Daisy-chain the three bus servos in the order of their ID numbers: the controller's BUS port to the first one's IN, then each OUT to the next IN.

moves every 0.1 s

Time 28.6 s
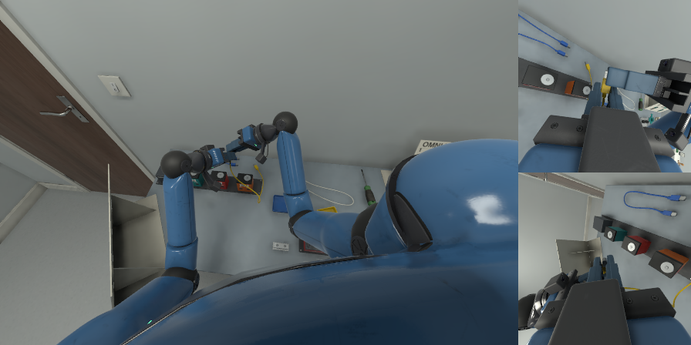C556 R472630364419559507557575533011e537645300 L475633358547563562582442496015e447646259 E478556

hold
hold
hold
hold
hold
L493512494496500508500
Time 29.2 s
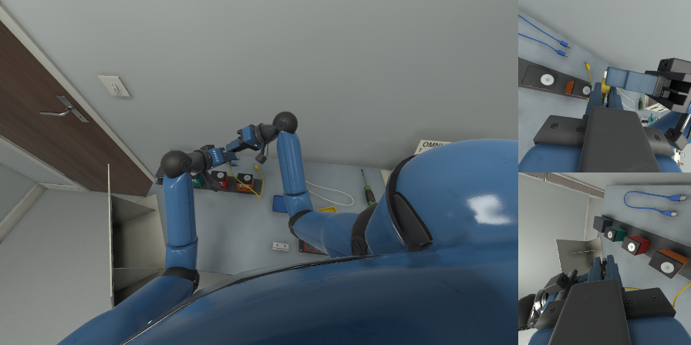C556 R472630364419559507557575533011e537645300 L475633358547564561582443496014e447646259 E478556

L486526489491501517500
L477544481485501525500
L469558475481501529500
L469555477486503526500
L477541483491503518500
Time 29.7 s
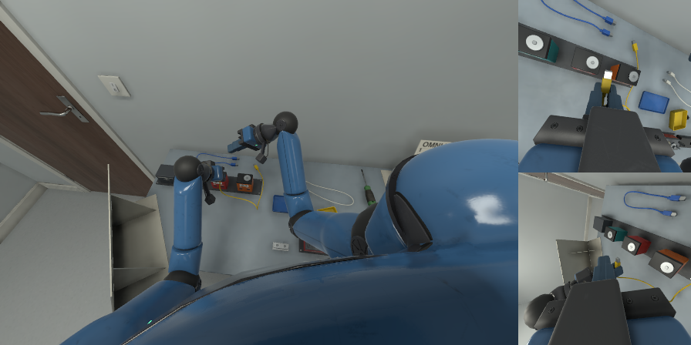C556 R472630364419559507557575533000e537645300 L461658347515590542599483501014e449647256 E478556

L489518491496502508500
hold
hold
L501500500
L498504499499500501500
L491514495497502504500
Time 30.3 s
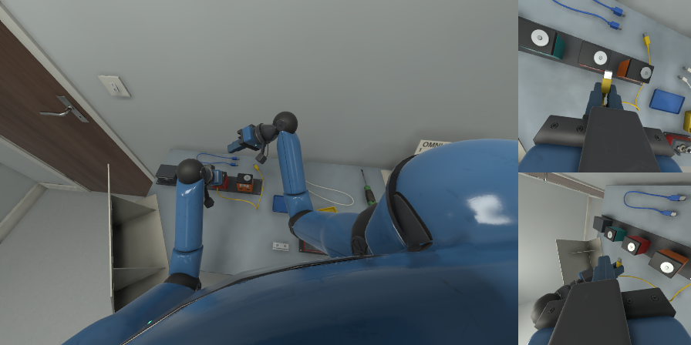C556 R472630364419559507558575533000e537645300 L460661346512591539599487500014e449648255 E478556

L485526492496503506500
L481534491495504507500
L481538492493504507500
L483538496493504506500
L487534502495503504500
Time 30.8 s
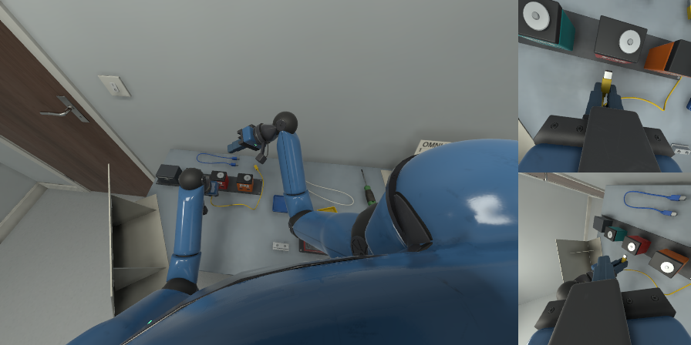C556 R472630364420559507558575533000e537645300 L450679343503596528600499493014e448649251 E478556

L493526507496502502500
L497518508
L499510506
L500504503
L500500502
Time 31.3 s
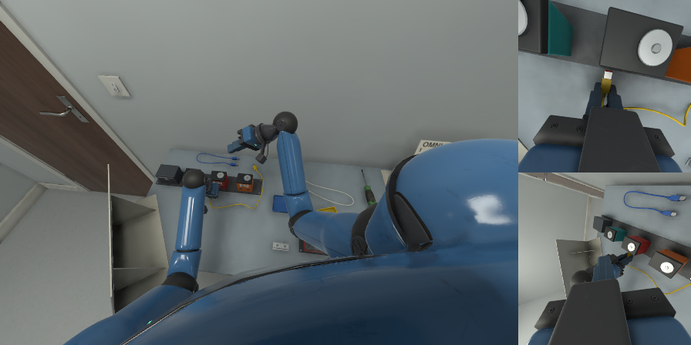C556 R472630364419559507558575533000e537645300 L448689346502597524600500492014e447648253 E478556

hold
L500500500
hold
hold
hold
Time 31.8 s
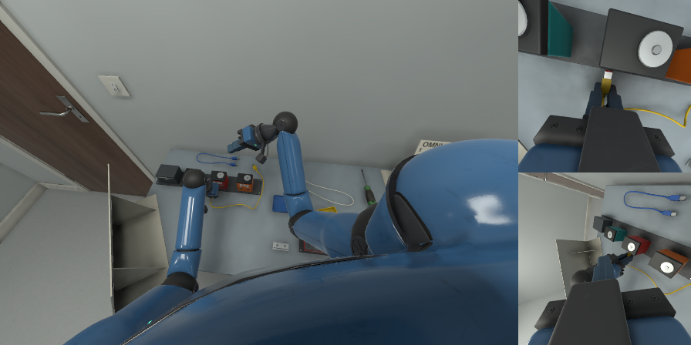C556 R472630364419559507558575533000e537645300 L448689346502597525600500492014e447648253 E478556

hold
hold
hold
hold
hold
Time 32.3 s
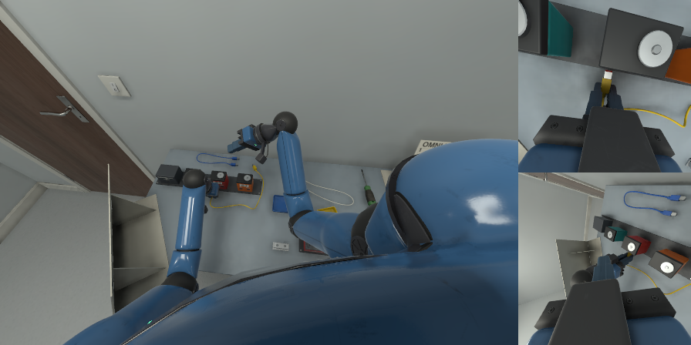C556 R472630364419559507558575533000e537645300 L448689346502597525600500492014e447648253 E478556

hold
hold
hold
hold
L500500501
L501500503499501501500
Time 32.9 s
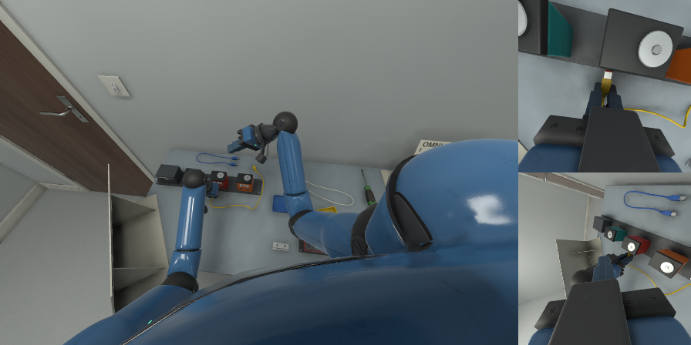C556 R472630364419559507558575533000e537645300 L448689346502597525600500492014e447648253 E478556

L501500505
L501499505
L501499505
L501499505
L501500506
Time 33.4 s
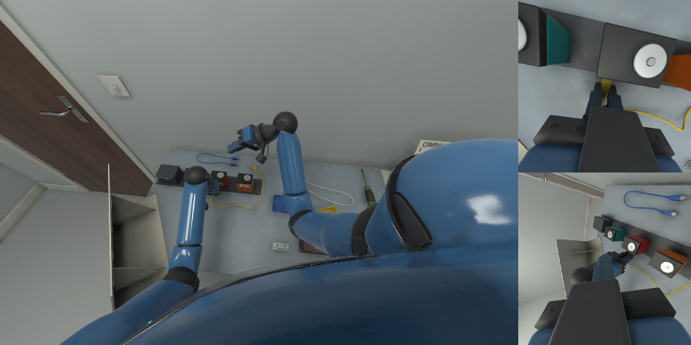C556 R472630364419559507558575533000e537645300 L449689349501597523600501491014e447647257 E478556

L501500507
L501500508
L501500509
L501500510
L501501511
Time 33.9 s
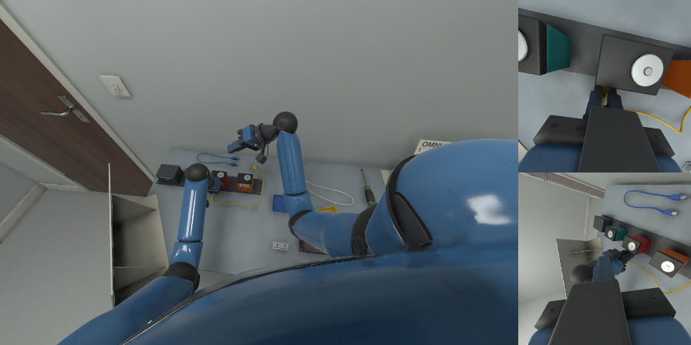C556 R472630364419559507558575533000e537646301 L449688352501597523600501491014e447646260 E478556

L501500510
hold
L501501508
L501501506
L500501503
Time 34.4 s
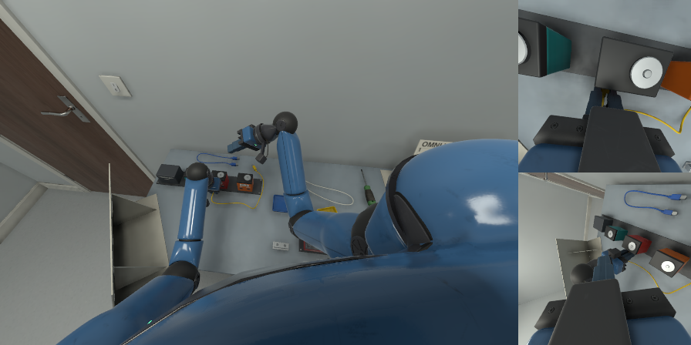C556 R472630364419559507558575533000e537645301 L449688352501597522600501491014e447646261 E478556

L500500502
hold
L501500502
hold
hold
L500500500500500500500
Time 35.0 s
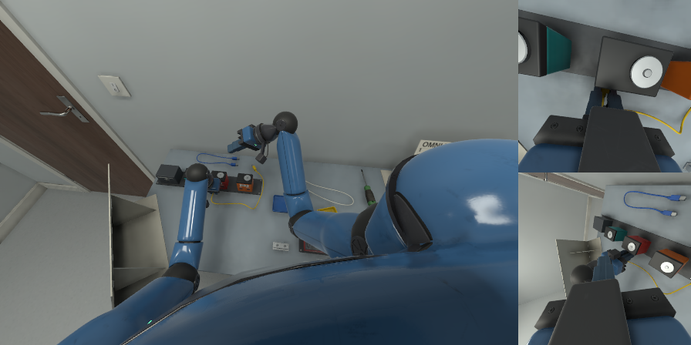C556 R472630364419559507558575533000e537645300 L449688351501597523600501491014e447646259 E478556

hold
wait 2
R500499500500500500523 L500500500500500500510
L500500500500500500509
R500500500
hold
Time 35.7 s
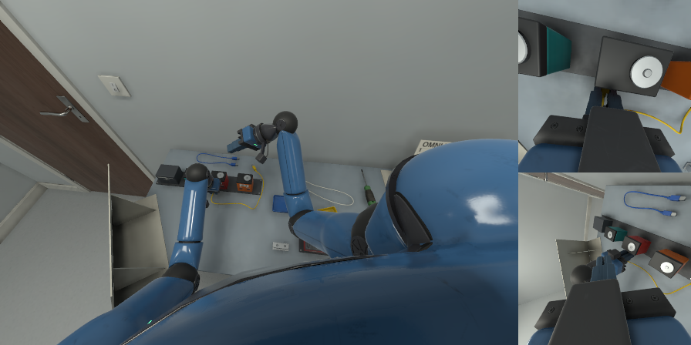C556 R472630364419559507558575533009e537645300 L449688351501597523600501491014e447646259 E478556

hold
L500500500
R501501500501500498500 L500498500
R504511504503501491500 L500488499501500500500
R507522509506502482500 L500477497
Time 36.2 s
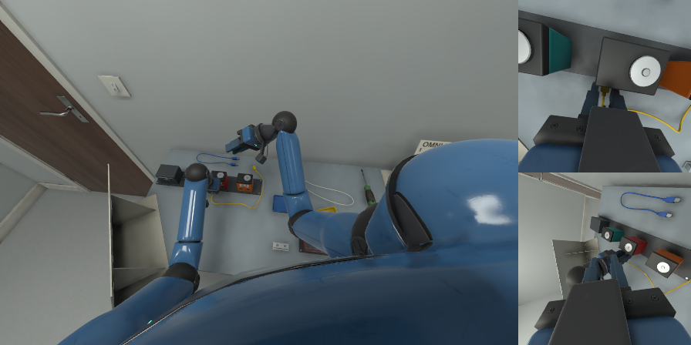C556 R473632365423563509562570534023e536645300 L449686351501597524600501491023e447646259 E478556

R511534514509502472500 L498471490502500500500
R516543519511502466500 L495470484503499500500
R522549523512501466500 L493474486505498500500
R525553526511500469500 L492479493506498500500
R526555528509499477500 L495488498
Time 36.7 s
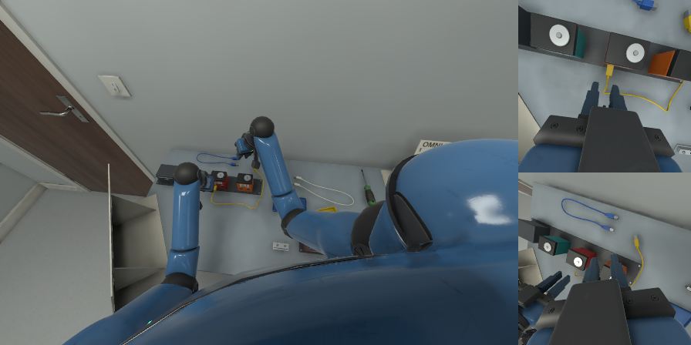C556 R483656376469591526589518542023e531645300 L446672345500595531600502493023e447648254 E478556

R525554528506497485500 L499497500501499500500
R521548524504497492500
R514540519503498496500
R508531514502499498500
R503522509501499499500
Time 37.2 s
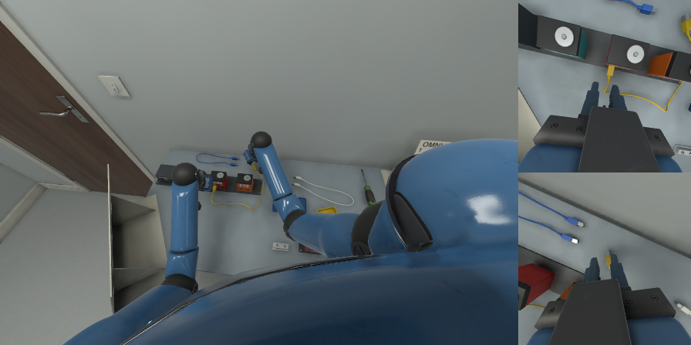C556 R491681388483593532588501547023e533645298 L446671345500595532600502494023e447648253 E478556

R500512505
hold
R500500500
hold
hold
R500508500499500500500
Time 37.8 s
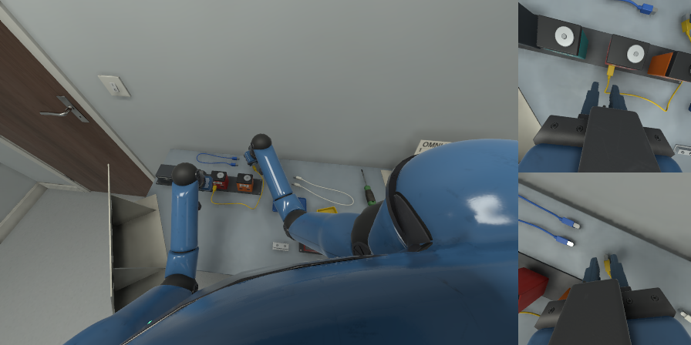C556 R492684389483593532588500547023e533645299 L446671345500595532600502494023e447648253 E478556

R500516501
R499517504
R499515504
R499511503
R499506502500500499500
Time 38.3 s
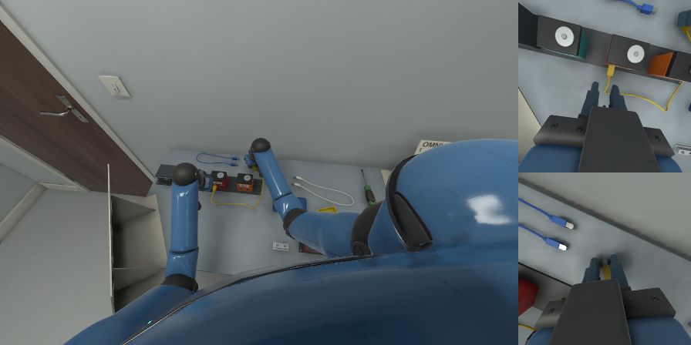C556 R491692391483594531588501547023e533645299 L446671345500595532600502494023e447648253 E478556

R499502501
hold
hold
R500500500500500500477
hold
hold
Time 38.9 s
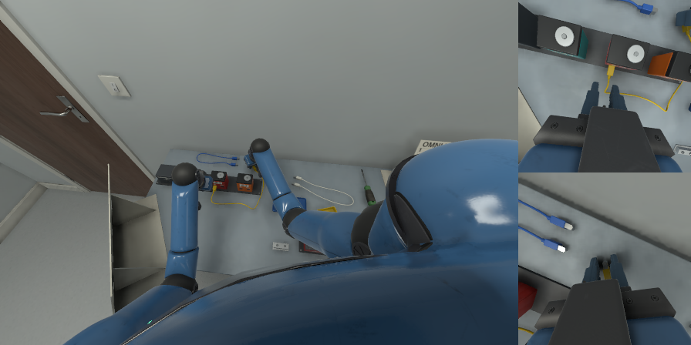C556 R491693391484594531588500547021e532645300 L446671345500595532600502494023e447648253 E478556

hold
hold
hold
hold
hold
R500486499
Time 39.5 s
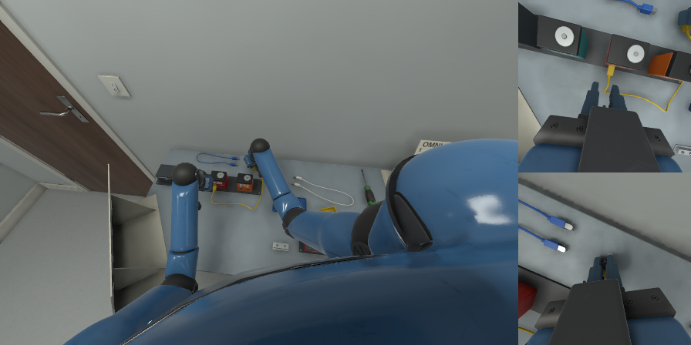C556 R491692391484594531588500547011e532645300 L446671345500595532600502494023e447648253 E478556

R500471498
R498458496499500501500
R494450493499501501500
R489449487499502501500
R484451480498502502500 L499499499
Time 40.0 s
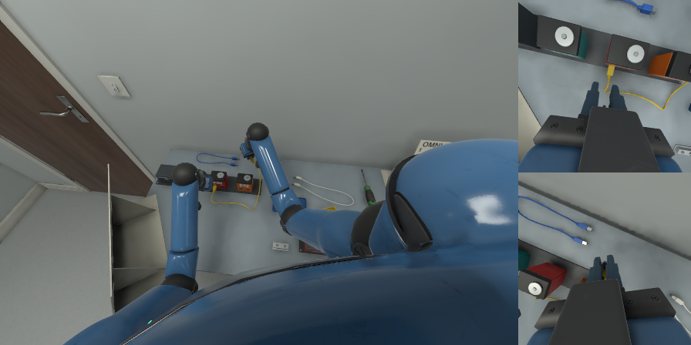C556 R487667386482594530589502546011e530643302 L446671345500595532600502494023e447648253 E478556

R479456472497502503500 L494496493500496497500
R473463466496503505500 L490493486500492493500
R467472461495503509500 L489489480500490488500
R462482458495503514500 L491485477500490483500
R459495458496502522500 L500478482500492476500
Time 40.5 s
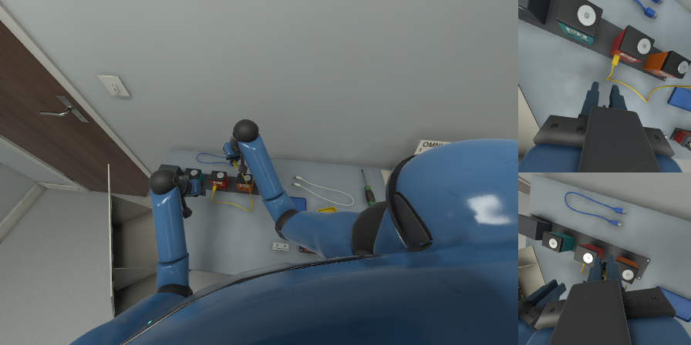C556 R471652366467591525589521540011e526644299 L442665336517593534597479509023e444650248 E478556

R458505459496501528500 L509473489500494471500
R461510463496501532500 L514473495501496471500
R465511468497500533500 L515477499501498472500
R474509475497499528500 L515486503501499477500
R483507483498499521500 L515496505501500484500
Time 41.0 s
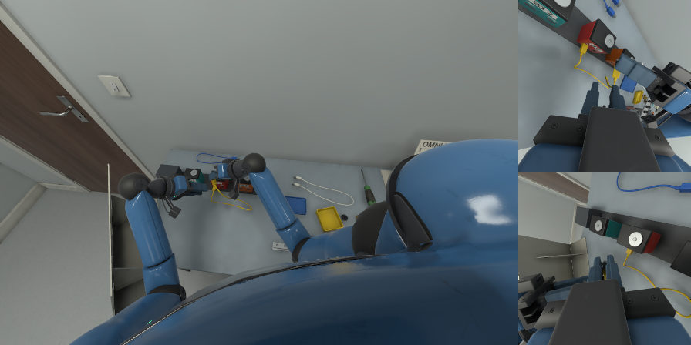C556 R453656349425563520565566537011e538651279 L449654335557573538575435514023e439649247 E478556

R491504492499500512500 L516507506500500491500
L515513508
R500501500 L512513508
L509511506
L505506503
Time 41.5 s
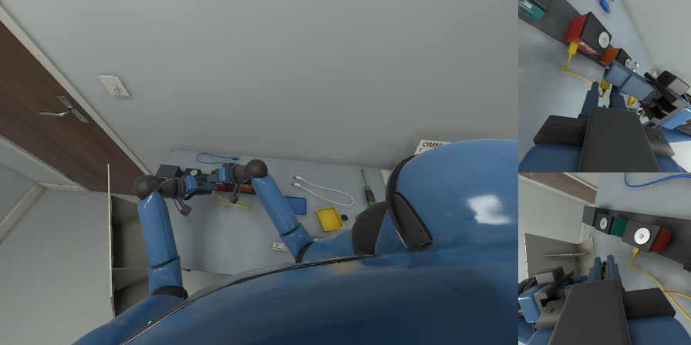C556 R451657347421558519560571537011e541652275 L456660338560571537572432514023e441650246 E478556

hold
hold
L500500499501500500477
hold
hold
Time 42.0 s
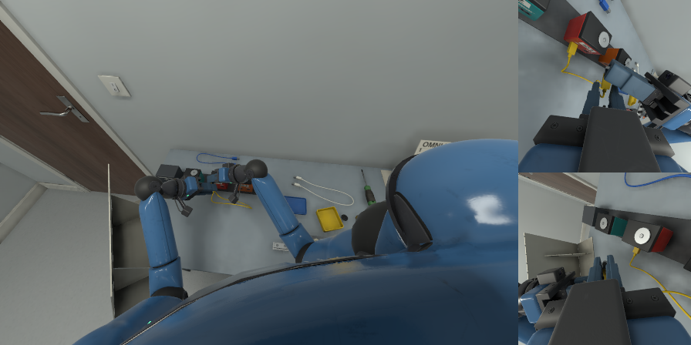C556 R451657347421558519561571537011e541652275 L456660338560570538572431513015e441650246 E478556

L500499500
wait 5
R500500499500500500512
hold
hold
hold
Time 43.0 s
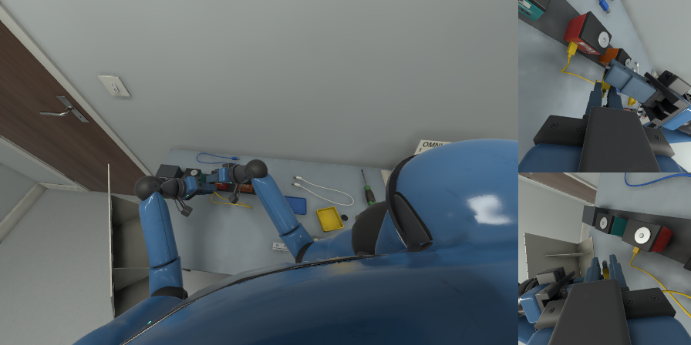C556 R451658347421558519561571536023e541652275 L456660338560570538572432513014e441650246 E478556

R501498500 L500500500
R508493498
R516488496 L498501500500500502500
R519488497499501498500 L488504500499500509500
R519490500497504495500 L477507501498500518500
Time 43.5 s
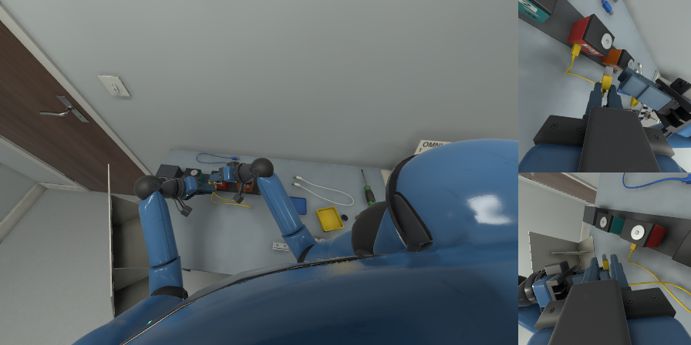C556 R457653346422559520562570536023e542652274 L453661338556574538576436513014e441650246 E478556

R517495507492508490500 L463512501498501527500
R514502515488513486500 L451515501497502534500
R512509524486520483500 L442516502494504534500
R511513529485525481500 L436516504492506532500
R510515532485528484500 L436517508487508526500
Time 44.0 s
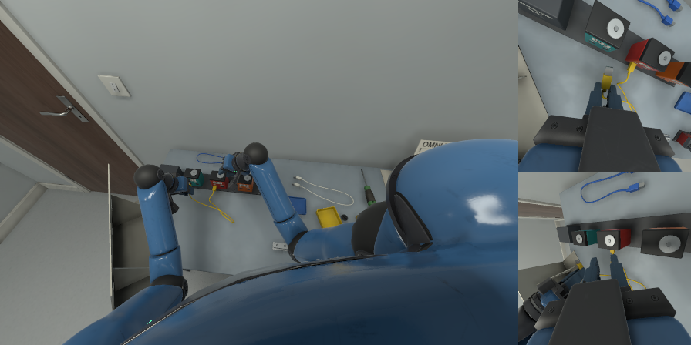C556 R465656356448582524584554499023e534649286 L426669339508596528599488511014e439648254 E478556

R509516535487531487500 L441517514483508519500
R509517537489533491500 L449517516482508511500
R508517538491535495500 L457517515485508504500
R507518539492536498500 L464518511490507499500
R505518538493536500500 L469519506494506496500
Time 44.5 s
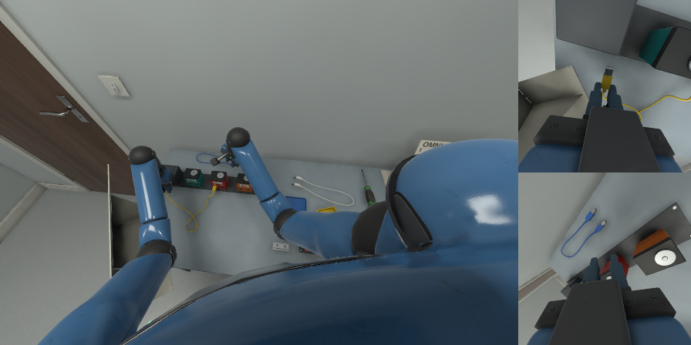C556 R469666377478593528569535437023e524643300 L399679346494600499600506495014e429637273 E478556

R504520536495536501500 L476519506497504496500
R504522534496536502500 L484517507499503497500
R504524531497536502500 L493512505500502498500
R503524527499534501500 L498506504
R502521521500528501500
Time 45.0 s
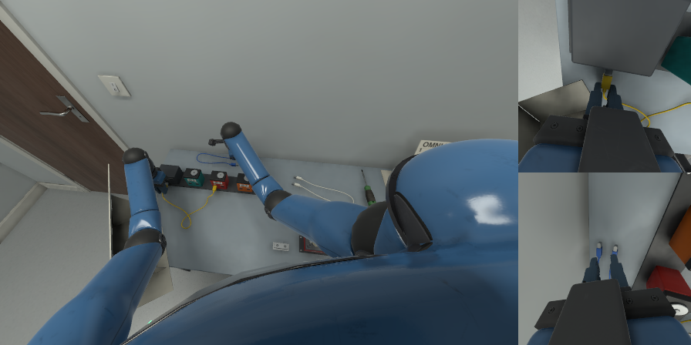C556 R471678395497596529512529405023e517634312 L391687349499600496600500490014e424632278 E478556

R502516515500520501500
R501508508500511501500
hold
R500500499501500500500
hold
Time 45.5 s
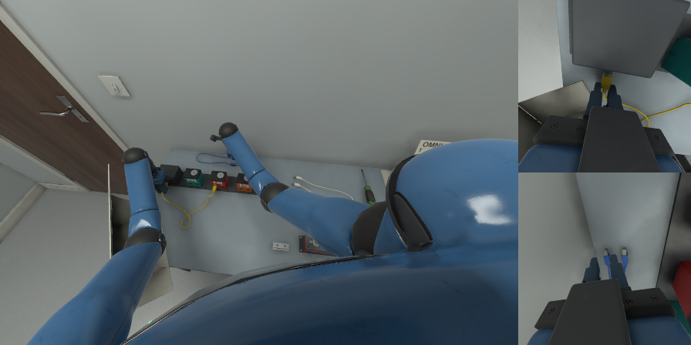C556 R472683399502596529493529405023e514631315 L391687349499600497600500490014e424632278 E478556

R500500500 L500500500
L500501502
L501501505
L501500506501500501500
L501499505
